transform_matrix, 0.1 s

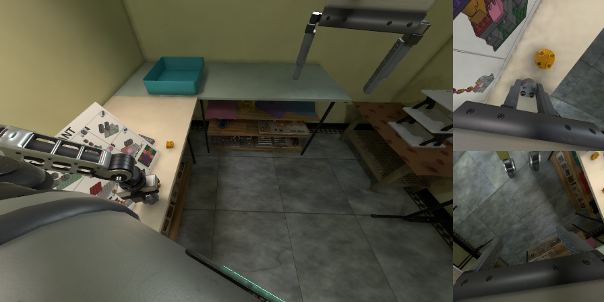R 444 -24 1219, 0 0 -100, 0 100 0, 110. L 194 384 798, 0 0 -100, 63 -78 0, 30. Base. Head 25 50. Camera 110 33 1344, 58 27 -77, 42 -91 0
right matrix: -1.000 0.000 0.000 0.444 0.000 1.000 0.000 -0.024 0.000 0.000 -1.000 1.219; gripper: 0.110
left matrix: 0.780 0.625 -0.001 0.194 0.625 -0.780 0.002 0.384 0.001 -0.002 -1.000 0.798; gripper: 0.030
base: 0.000 0.000 0.000
head: 0.437 0.873

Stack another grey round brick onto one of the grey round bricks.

left matrix: 0.780 0.626 -0.001 0.194 0.626 -0.780 0.002 0.384 0.000 -0.002 -1.000 0.804; gripper: 0.000
